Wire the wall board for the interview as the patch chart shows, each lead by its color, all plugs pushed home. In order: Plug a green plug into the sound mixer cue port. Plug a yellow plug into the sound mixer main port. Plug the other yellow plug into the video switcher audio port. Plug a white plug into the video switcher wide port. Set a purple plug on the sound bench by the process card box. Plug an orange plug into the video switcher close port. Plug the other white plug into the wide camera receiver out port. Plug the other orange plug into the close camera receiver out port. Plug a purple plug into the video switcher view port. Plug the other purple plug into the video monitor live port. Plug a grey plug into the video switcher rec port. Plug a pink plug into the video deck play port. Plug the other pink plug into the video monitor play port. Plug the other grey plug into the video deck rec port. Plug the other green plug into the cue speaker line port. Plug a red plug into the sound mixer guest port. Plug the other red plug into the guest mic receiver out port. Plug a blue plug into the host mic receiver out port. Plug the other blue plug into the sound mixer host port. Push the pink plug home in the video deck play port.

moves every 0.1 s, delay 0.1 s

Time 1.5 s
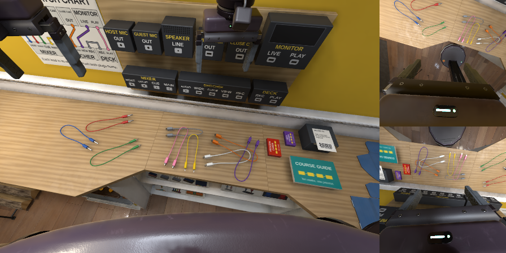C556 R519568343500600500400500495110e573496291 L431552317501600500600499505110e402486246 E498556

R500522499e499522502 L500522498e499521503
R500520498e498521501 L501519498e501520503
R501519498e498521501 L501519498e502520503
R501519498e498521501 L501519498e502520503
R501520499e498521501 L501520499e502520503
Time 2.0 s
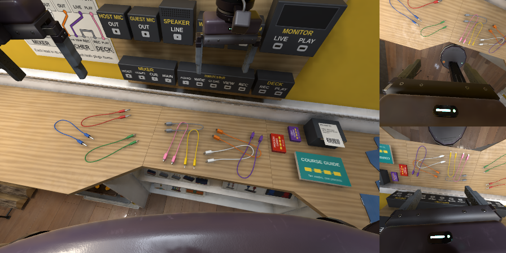C556 R519569343500600500400500495110e573497292 L431553317501600500600499505110e402487246 E498556

R501519499e498521501 L501519499e502519503
R501514499e496518500 L501514499e505517502
R501506499 L501506499
R501501498
hold
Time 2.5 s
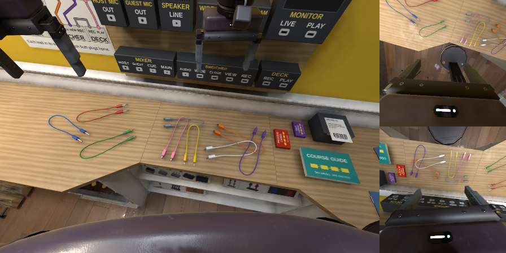C556 R519568343500600500400500495110e573497291 L431552317501600500600499505110e403487245 E498556

hold
hold
hold
E500488
E500469
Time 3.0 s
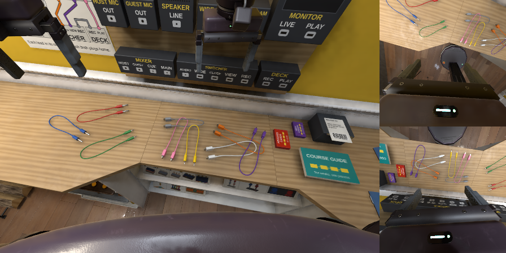C556 R519568343500600500400500495110e573498291 L431552317501600500600499505110e402487246 E498556

E500453
E500455
hold
hold
hold
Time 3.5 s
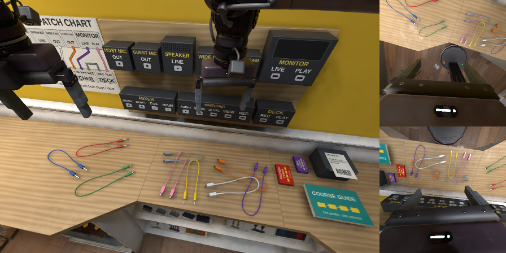C544 R519572340500600500400500495110e573501289 L431556315501600500600499505110e402491244 E498544

hold
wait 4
L498499499501500500500
L493499500502500499500
L487498501502500498500
L481498501503500498500e495505492
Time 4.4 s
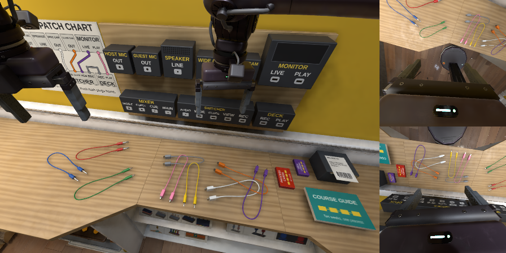C544 R519572340500600500400500495110e573501288 L429556315501600502600499505110e401492242 E498544

L475500502505500498500
L471501502506501497500e487509486
L467502501506501496500
L463505500506501496500e483514484
L462509500507502496500
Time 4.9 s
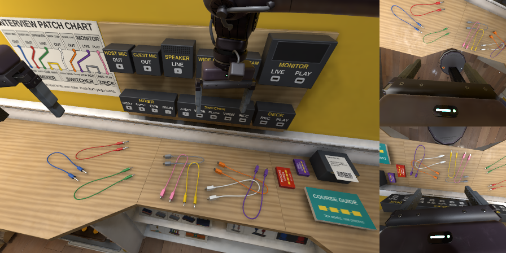C544 R519571340500600500400500495110e573501288 L415556316507599510600492503110e394496235 E498544

R501499499 L461513499508503496500e479520482
L462519498508504495500
L465525498508505495500e479528484
L469531499508506495500
L475536500508507495500
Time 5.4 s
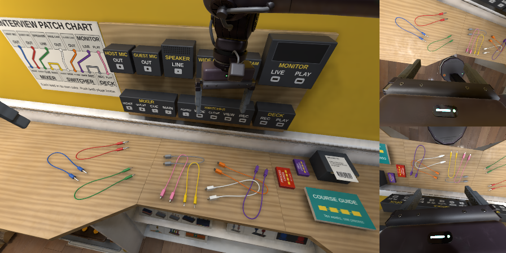C544 R519571340500600500400500495110e573501288 L394565316519595524598482495110e383509224 E498544

L482541502508508495500
L490545505507510496500
L498547507507511496500e485536503
L507549510508512496500e486540507
L516548513508514497500e488540511
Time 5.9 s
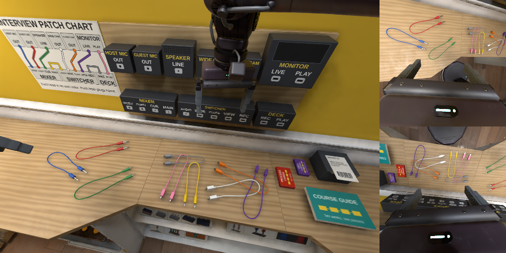C544 R519571341500600500400500495110e574501288 L385589319533589532593475474110e373529221 E498544

L523547514508515499500e490538516
L528544515508515499500e493536520
L534540517507516500500
L536537515507516501500
L537533514507516502500
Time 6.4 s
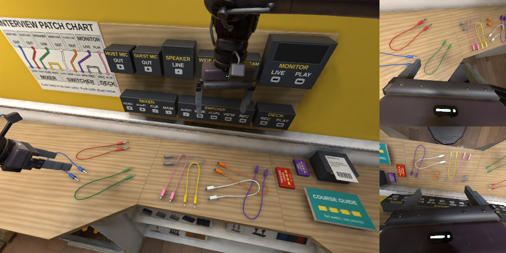C544 R519572341500600500400500495110e574501289 L398615328546582533580477445110e368549229 E498544

Re497501501 L537528513507515502500e501523526
L536524512507514503500
L533519511507514504500e503513525
L531519507505513504500
L527514507505511504500e504507521
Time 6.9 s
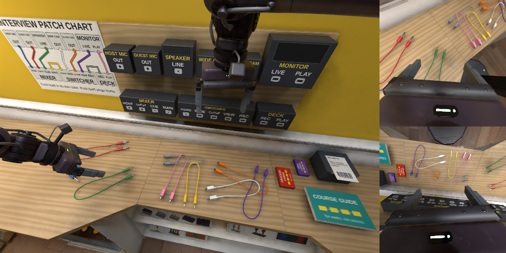C544 R519571340500600500400500495110e574501288 L417630336551581529561489422110e368560242 E498544

L523512504504510503500
L518508503504508503500
L514507501503506502500e503502512
L510504501502504501500
L505501500501502501500
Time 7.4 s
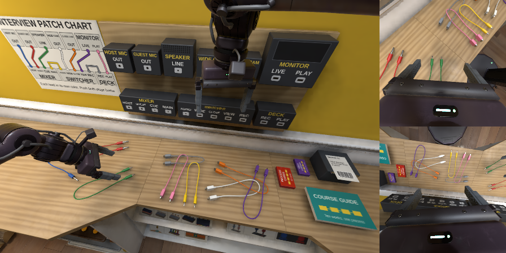C544 R519571340500600500400500495110e573500288 L428636339552582526547499412110e370562250 E498544

hold
L501499499
hold
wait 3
L502498498
hold
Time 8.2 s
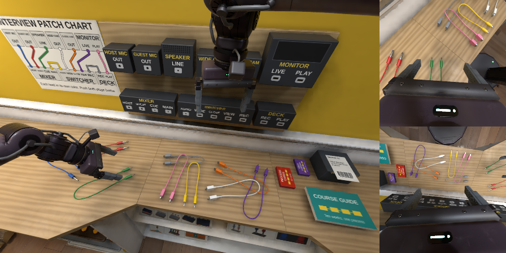C544 R519571340500600500400500495110e573501288 L429637339551582526545500411110e370562251 E498544

hold
L501500499500500500491
L502503500
L503508500500500500470
L504514501501499500500
L505519502501498501467
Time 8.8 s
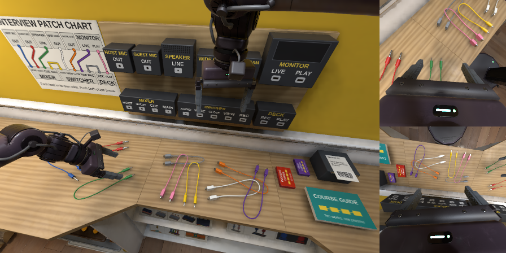C544 R519571340500600500400500495110e573501288 L430639339552582525545499411091e371562252 E498544

L505521502500498501500
L506520503500498500472
L505520502
L505519502500498500484
L504515501
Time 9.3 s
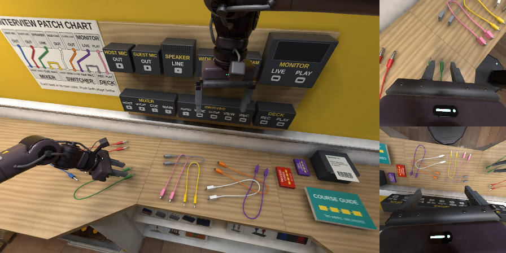C544 R519571340500600500400500495110e573501288 L432650341550582527548500412038e372566255 E498544

L503510500
L501505499
hold
hold
hold
hold
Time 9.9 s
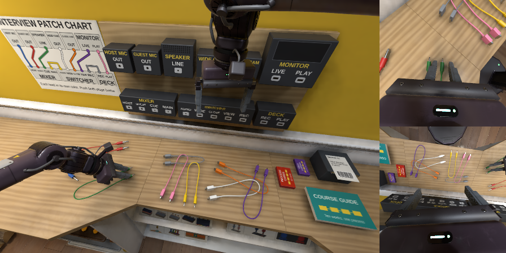C544 R519571340500600500400500495110e573500288 L433655341550582528549500413028e373569257 E498544

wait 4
L501500500501500500503
L501502500
L501504499
L502505499500499500500
L502505499500499500497
L501504499
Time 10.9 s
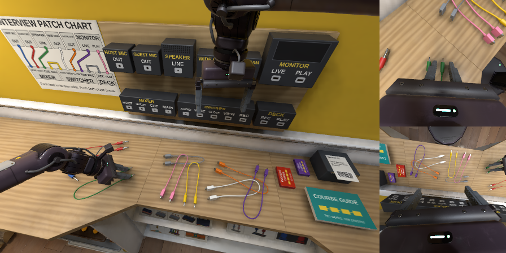C544 R519571340500600500400500495110e573500288 L433657342550582529549500413031e373569257 E498544

L501504500500500501493
L501504500
L501505499
L501504499
L501501499500499500500
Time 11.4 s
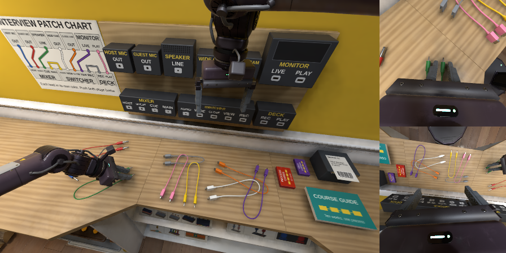C544 R519571340500600500400500495110e573500288 L433660342549582529550501413024e374571258 E498544

L500500499
hold
L501500499
L501501499
hold
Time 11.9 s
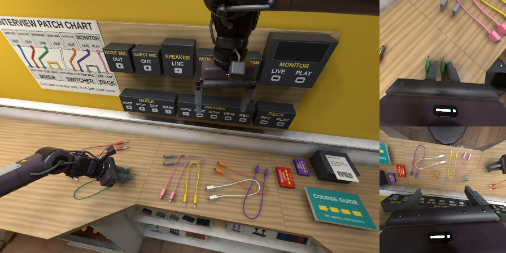C544 R519571340500600500400500495110e573501288 L433661342549582529550500414024e374571258 E498544

L501500499
L501500499
L501500499
L501500499
L501501500
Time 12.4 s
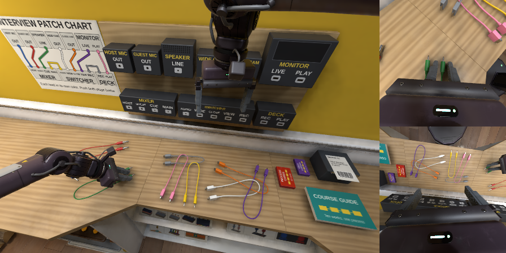C544 R519571340500600500400500495110e573500288 L433662342549582529550500414024e374571258 E498544

hold
L501500499
L501500498
L501501498
hold
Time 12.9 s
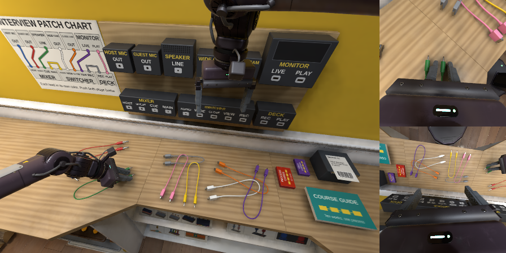C544 R519571340500600500400500495110e573500288 L433663342549582529550500414024e374572258 E498544

hold
L501499499500500500476
hold
hold
hold
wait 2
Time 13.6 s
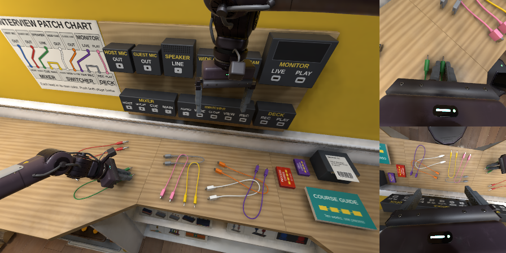C544 R519571340500600500400500495110e573501288 L433663342549582529550500414011e374572258 E498544

hold
hold
L500492500501499500500
L500484500501496500500
L501474500500493500500e496488495
L503467500500492500500
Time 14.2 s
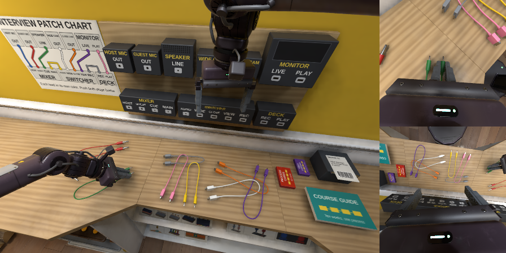C544 R519571340500600500400500495110e573501288 L433659342548582532554501416010e374571257 E498544

L506466504500490500500
L511468508500488500500
R501500499 L515470511500487500500
L517473512500486500500
L518474513500486500500
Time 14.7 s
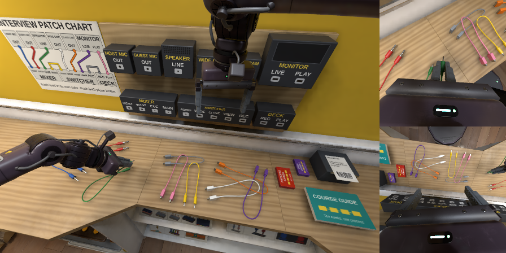C544 R519572340500600500400500495110e573501288 L438642346540582541571501430010e372566255 E498544

L518474514500486500500
L518475514500486500500
L518475515500486500500
L517475514500486501500
L517474514500486501500e515496530
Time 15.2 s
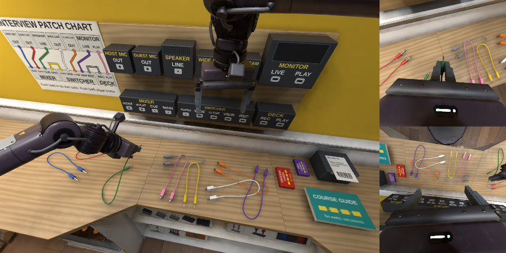C544 R519572340500600500400500495110e573501288 L447628355528582551587500452010e376567264 E498544

L518474514500486500500
L518475514500486500500
L518475516500486500500
L517476518500487500500
L514478521500491500500
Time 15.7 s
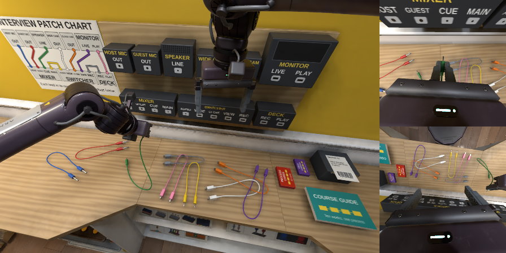C544 R519571340500600500400500495110e573501288 L456614364513582556597500476010e385564280 E498544

L511480523500495500500
L507485520
L503490514
L501495506
hold
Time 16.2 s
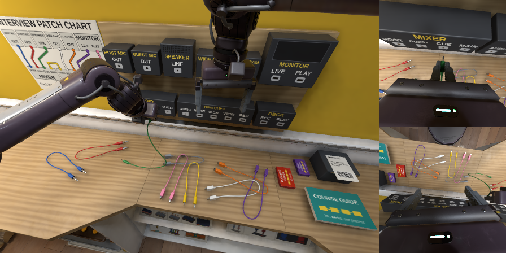C544 R519571340500600500400500495110e573500287 L460606374510582556599500483010e395560290 E498544

hold
hold
L501499499
hold
hold
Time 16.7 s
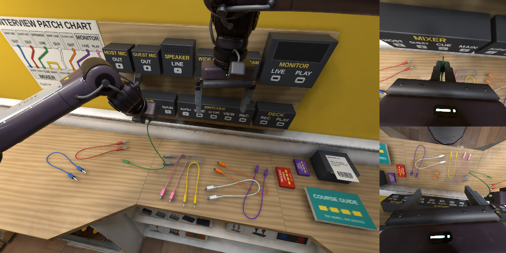C544 R519571340500600500400500495110e573500288 L460606374510582557599500483010e395560291 E498544

hold
hold
hold
hold
hold
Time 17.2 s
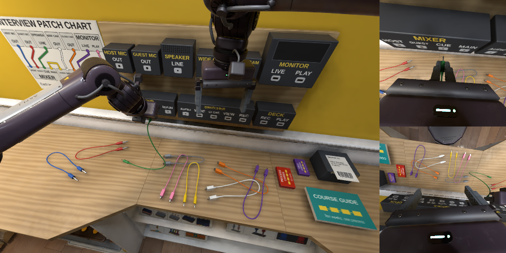C544 R519571340500600500400500495110e573500288 L460606374510582557598500483010e395560291 E498544

hold
hold
L501499501
L501498503500499500500
L501498504
L501498505
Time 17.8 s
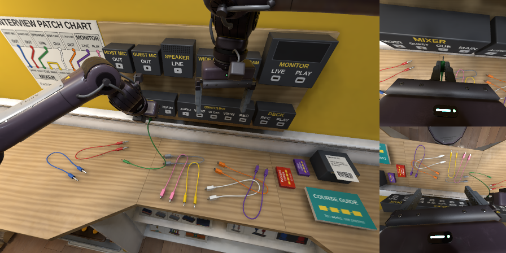C544 R519571340500600500400500495110e573500288 L460606375510582557599500483010e396560291 E498544

L501498504
L501497503
hold
hold
hold
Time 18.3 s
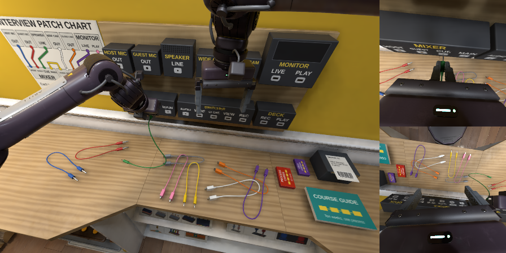C544 R519571340500600500400500495110e573500288 L461605377509582557599500484010e398559292 E498544

hold
L501500499
L501500500
L500500501
L500500501
L500501501
L500500501
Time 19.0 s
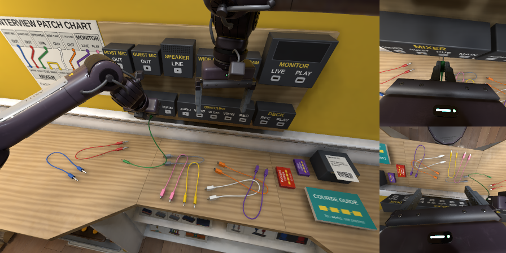C544 R519571340500600500400500495110e573500288 L461606378509582557599500484010e398559293 E498544

L501499501
L501499501
L501499501
L501499502
L501499503
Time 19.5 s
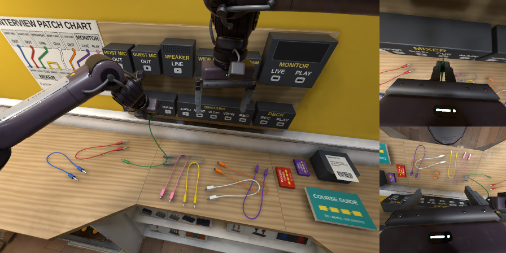C544 R519571340500600500400500495110e573500288 L461606379509582556599500484010e398560293 E498544

L501500503
L501500503
L501500503
hold
L500500502
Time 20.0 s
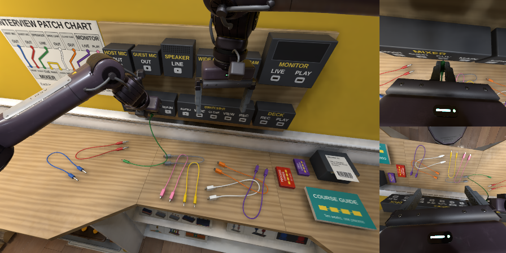C544 R519571340500600500400500495110e573501288 L461606381509582556599500483010e399559294 E498544

L501500503
L500499499
hold
hold
hold
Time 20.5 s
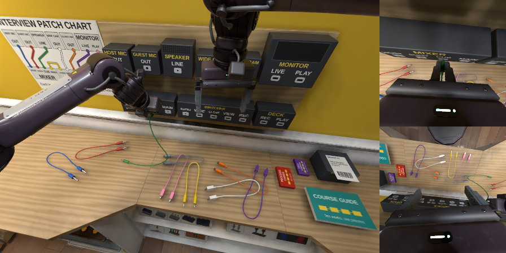C544 R519571340500600500400500495110e573501288 L461606381509582556599500483010e399559294 E498544

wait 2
L500500499
hold
L500500500
L500500501
L500500502
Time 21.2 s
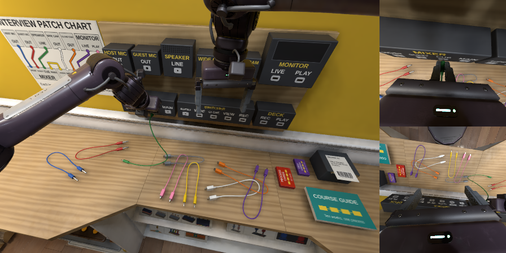C544 R519571340500600500400500495110e573501288 L461606381510582557599500483010e399560294 E498544

L500500503
hold
L501500504
hold
L501500505
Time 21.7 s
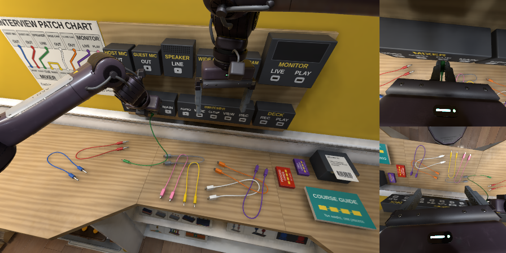C544 R519571340500600500400500495110e573501289 L461606382509582556599500483010e400559295 E498544

hold
L501500505
L501499505
hold
L501500504
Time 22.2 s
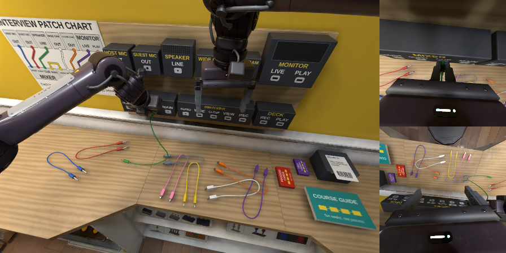C544 R519571341500600500400500495110e573501288 L461606383509582556599500483010e401559295 E498544

L501500505
hold
L501500506
L501500507
hold
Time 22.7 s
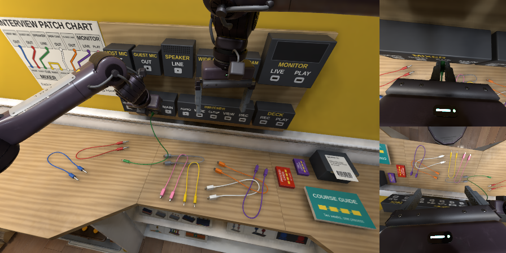C544 R519571341500600500400500495110e573501289 L461606384509583556599500483010e401559296 E498544

hold
L501500506
L501500504
L501500503
L501500502
L501500501
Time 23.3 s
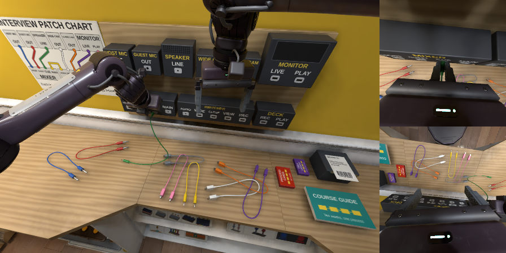C544 R519571341500600500400500495110e573501289 L461606383509582556599500483010e401559296 E498544

L500500499
hold
hold
hold
hold
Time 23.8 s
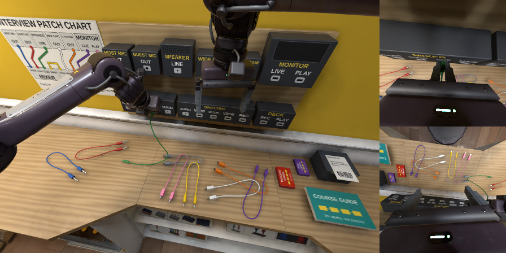C544 R519571340500600500400500495110e573501288 L461606382509582556599500483010e400560294 E498544

L500499498
L500499497
hold
L500499496
hold
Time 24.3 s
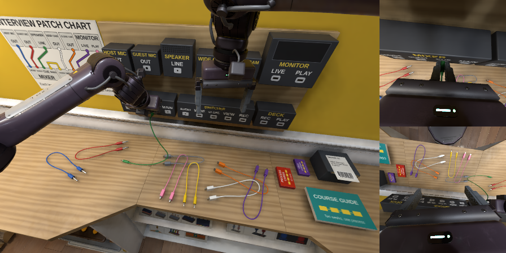C544 R519571340500600500400500495110e573500287 L461606382509582557599500484010e400559294 E498544

hold
L500499497
L500499498
hold
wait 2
L500499498500500501518
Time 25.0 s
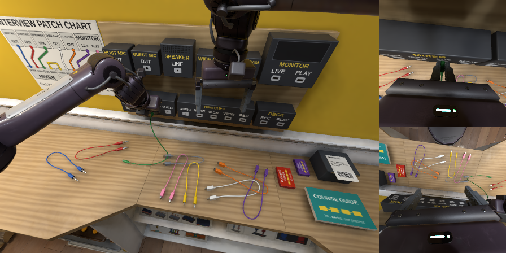C544 R519571340500600500400500495110e573500287 L461606382509582557599500484010e400560294 E498544

hold
hold
hold
hold
hold
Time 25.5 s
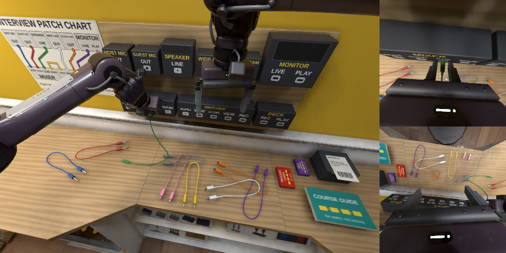C544 R519571340500600500400500495110e573500287 L461606382509582557599501484028e400559294 E498544

hold
hold
R500503498501497500500 L500496495
R500507498501493501494e501499499 L499491491
R500511496501489502500e503498496 L498485486e495489497
R499514496502487502490e505498496 L497482482e492483495
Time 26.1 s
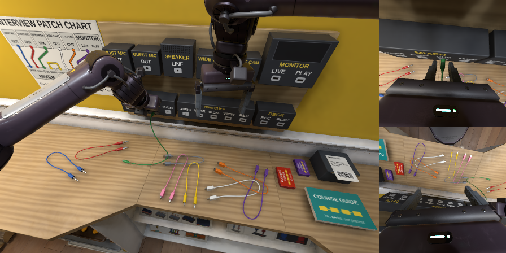C544 R519573340499600500401499488110e574500287 L461603380509582557599501484028e399559293 E498544

R499515496503485502500 L493484480500501500500e487484492
R499515497503485502486 L488491480499503500500e484487486
R498517497502485502500 L483498483499505500500
R498517497502484502497 L480503486500506500500
R498516497503484502500 L478506487500507499500
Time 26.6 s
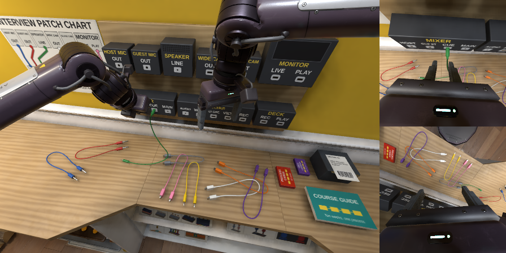C544 R518582339495600504408497460093e578501286 L454598371512582556598501478028e391551287 E498544

R499516496503485501496 L477507486500507500500
R499516495502485501500e504504504 L478506487500506500500
R499517496502485502496 L479506488500506500500
R499517497502485502500 L479507489500507500500
R500517497502485502496 L479508489499507500500
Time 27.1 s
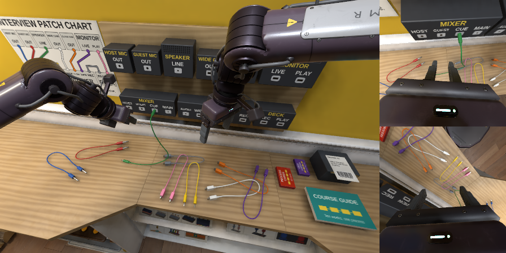C544 R517592337491599506424497435085e583505288 L442602364519582554594500466028e380555274 E498544

R500516496503485502500 L479508488500506500500
R500516496503485502496e504504502 L480508487500506500500
R499516496502484502500 L479507487500507500500
R498516495502484502496 L478506487500507500500
R498516496502485502500 L478506488500506500500
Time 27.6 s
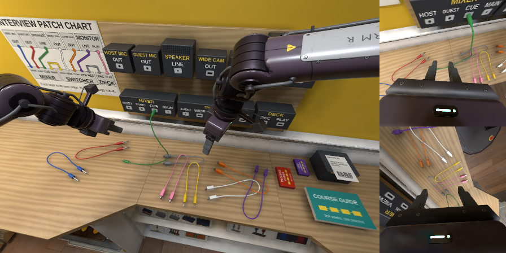C544 R516601336485599507447498415073e585508289 L430607358526582551589500454028e373556261 E498544

R500516496502485502496 L480505488500506500500
R500515496502485502500e506512506 L484505490500505500500
R499514494502485503497 L489504493500503500500
R498512494501485503500
R497511493499485503497 L500500498
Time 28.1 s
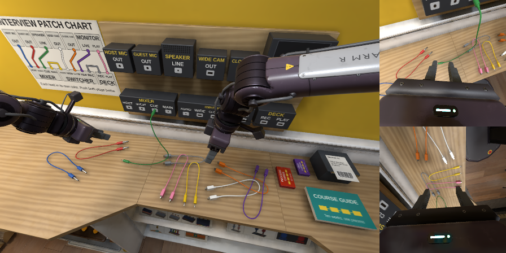C544 R515610334479598505474499403066e588513291 L421610353530582548585500447028e370556251 E498544

R496511493499485503500e502514509
R495511493499485503497e503517510
R496510493499485503500
R497509493498485503496
R496509493498485503500 L501498499
